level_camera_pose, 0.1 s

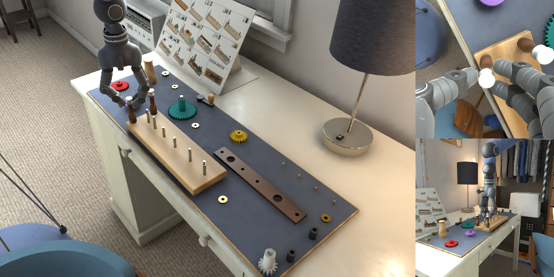R -232 578 829, 0 100 0, 98 0 19, 16, tips 0 -20 176, 15 19 178, -15 19 178. Base. Camera 701, -1 66 75, 100 1 0
R442644457500600500598500519016t500500500i500500500m500500500 B500500500

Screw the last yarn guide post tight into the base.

R442644458500600500598500519014t500502500i500498500m500498500
